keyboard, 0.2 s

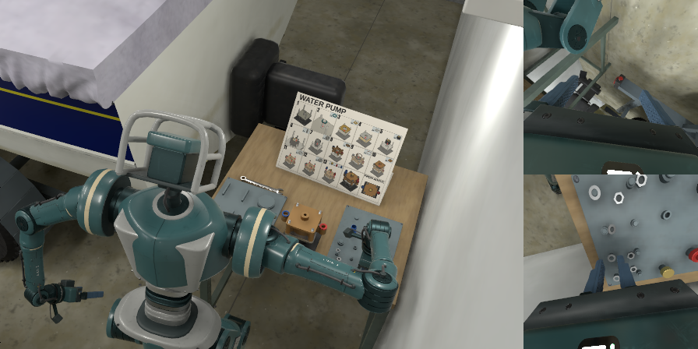R 413 1436 961, 0 100 0, 37 0 93, 24. L -522 1726 1025, 61 64 46, -79 46 41, 110. Base. Camera 2283, 4 72 69, 100 -6 0

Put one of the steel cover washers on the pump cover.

R> f11 w1
